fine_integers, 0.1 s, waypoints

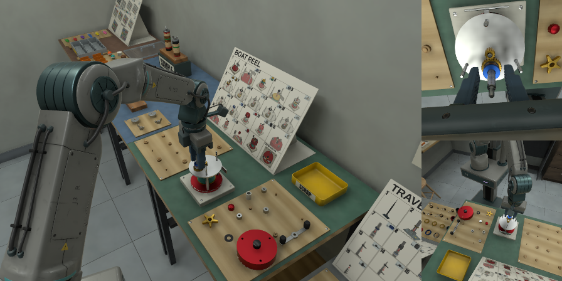R 432 441 111, -1 -1 -100, 21 -98 0, 34. Camera 266 -257 731, 23 76 -61, 94 -33 -5
43198,44111,11150,31197,3277,-116,3373

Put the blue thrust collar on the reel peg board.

43204,44118,11165,31200,3290,-157,1373
